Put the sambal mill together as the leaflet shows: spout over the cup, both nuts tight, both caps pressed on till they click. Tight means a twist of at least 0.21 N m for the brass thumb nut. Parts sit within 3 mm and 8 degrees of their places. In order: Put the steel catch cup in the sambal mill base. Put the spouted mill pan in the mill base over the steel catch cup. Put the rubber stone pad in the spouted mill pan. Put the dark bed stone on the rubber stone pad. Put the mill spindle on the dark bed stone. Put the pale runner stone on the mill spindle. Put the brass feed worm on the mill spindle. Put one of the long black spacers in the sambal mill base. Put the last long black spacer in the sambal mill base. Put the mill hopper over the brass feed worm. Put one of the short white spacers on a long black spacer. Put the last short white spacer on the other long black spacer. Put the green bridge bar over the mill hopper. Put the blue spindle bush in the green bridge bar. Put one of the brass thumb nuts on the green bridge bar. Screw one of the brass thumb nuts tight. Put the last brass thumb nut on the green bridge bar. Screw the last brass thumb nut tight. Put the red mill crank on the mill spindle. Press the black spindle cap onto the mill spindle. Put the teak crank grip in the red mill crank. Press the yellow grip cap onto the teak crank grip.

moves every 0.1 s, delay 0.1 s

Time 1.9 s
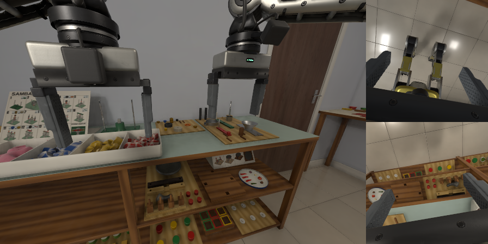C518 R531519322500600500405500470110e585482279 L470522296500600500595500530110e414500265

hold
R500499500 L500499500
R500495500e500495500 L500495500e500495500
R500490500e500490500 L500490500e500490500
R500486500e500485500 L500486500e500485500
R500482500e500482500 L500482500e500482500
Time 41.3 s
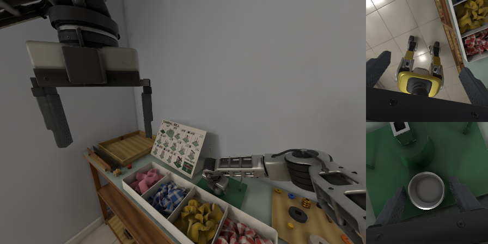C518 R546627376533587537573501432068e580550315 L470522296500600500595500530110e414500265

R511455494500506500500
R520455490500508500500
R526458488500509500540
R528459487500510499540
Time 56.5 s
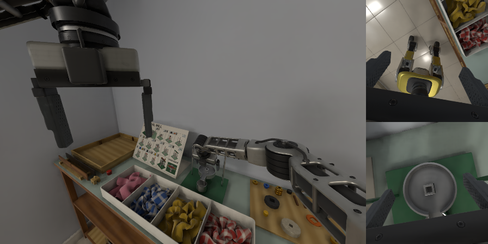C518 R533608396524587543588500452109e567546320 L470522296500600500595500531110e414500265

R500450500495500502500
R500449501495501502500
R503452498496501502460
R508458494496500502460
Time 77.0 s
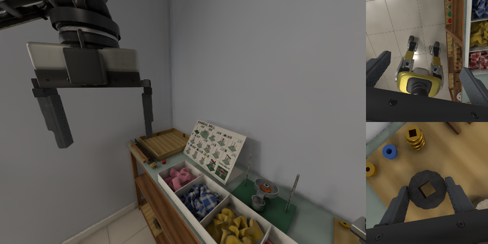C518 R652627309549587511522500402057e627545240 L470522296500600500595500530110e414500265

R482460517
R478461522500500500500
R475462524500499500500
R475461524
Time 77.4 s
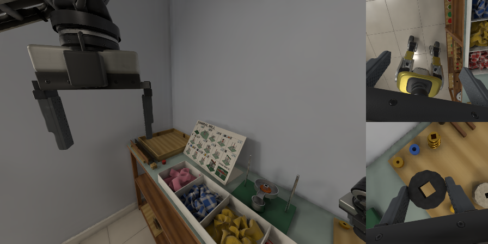C518 R644609317549587511523500403057e627545241 L470523296500600500595500531110e414500265

R476461523500499500500e501500522
R476462524e500501525
R476462524e499499529
R476461524500499500500e497496532
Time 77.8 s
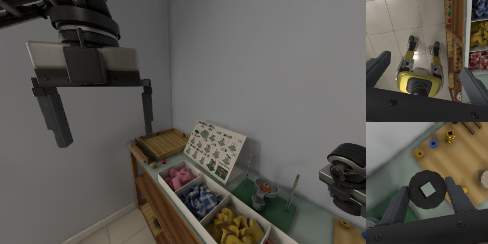C518 R633591328548587512524500403057e627544250 L470522296500600500595500530110e414500265

R476463524
R474466526
R469479530
R465492534500499500500
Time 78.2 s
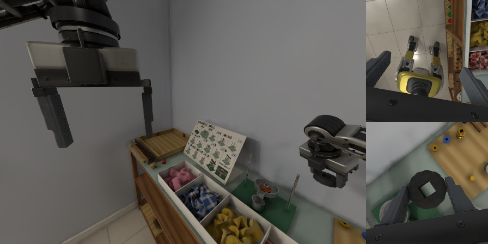C518 R621576339548587513525500403057e625542265 L470522296500600500595500530110e414500265

R464498535
R464501535
R466511531501499500500
R470522527e481497528
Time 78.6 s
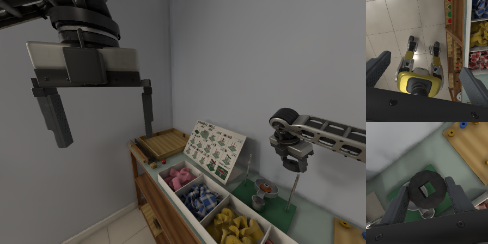C518 R605576354548587513526500403057e617539284 L470522296500600500595500531110e414500265

R475532523500499500500
R479538521500498500500
R481541518
R482538517
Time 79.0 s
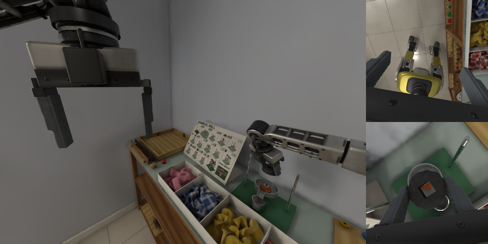C518 R594591364548587513528499404057e609539296 L470522296500600500595500530110e414500265

R485531514
R488524511501499500500
R492517507
R495511505
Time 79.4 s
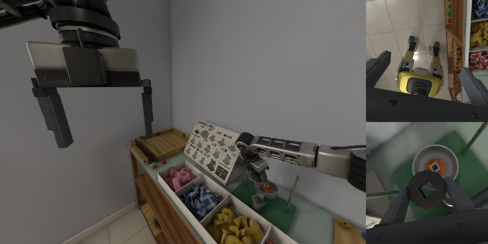C518 R588604370548587514528500404057e602544303 L470522296500600500595500530110e414500265

R498506502
hold
R499499500
hold
hold
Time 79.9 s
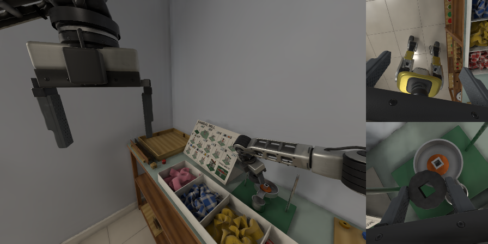C518 R587606371548587514528500404057e600545304 L470522296500600500595500530110e414500265

hold
R510495498500500502500
R521491495500500504500
R527494493501500506500
R527501493501500507500
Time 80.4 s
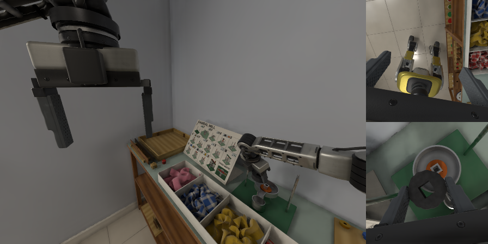C518 R591604370545588515528501404057e604544301 L470522296500600500595500530110e414500265

R520509495500500506500
R512514498500500504500
R505513499501500502500
R502511499500500502500
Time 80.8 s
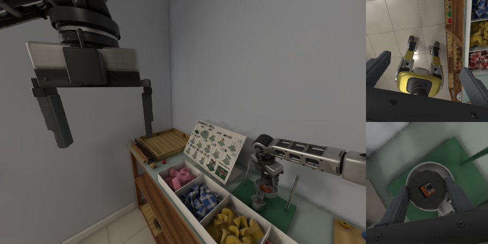C518 R600608368537592515528504404057e609544295 L470522296500600500595500530110e414500265

R501508500
R500505500
R499503500
R499502500
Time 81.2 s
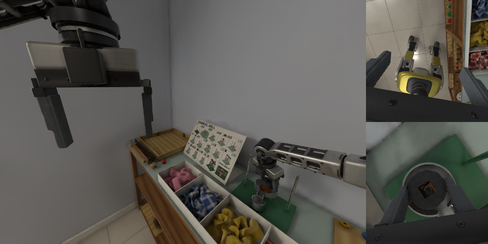C518 R601612368536592515528505404057e610545295 L470522296500600500595500531110e414500265

R499501500
R497501500
R496501500
R496501501500500499500
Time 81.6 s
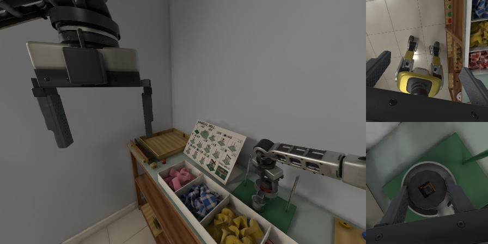C518 R600612368536592515528505404057e609546295 L470522296500600500595500531110e414500265

R498500501500500495500
R498500500499500492500
R498500500499500492500
R499501500500500493500
